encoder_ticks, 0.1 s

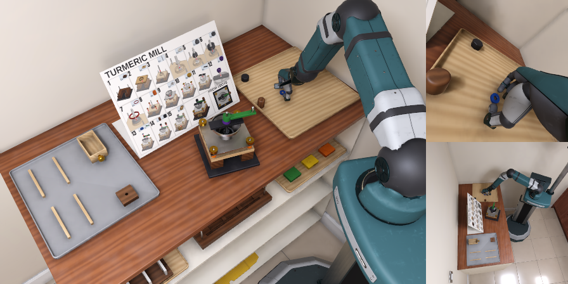R joints 91 68 87 -11 0, 67 -627 5, 0 1 -100, -1 -100 -1, 19, tips 17 23 106, 17 71 107, 6 43 74. Torso joints 861. Base. Camera 485 351 1029, -10 -61 -78, -99 17 -1
3080,2820,3034,1921,2048,19,17,23,106,17,71,107,6,43,74,861,0,0,2048

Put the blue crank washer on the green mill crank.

3081,2823,3033,1919,2047,19,17,23,106,17,71,107,6,43,73,861,0,0,2048
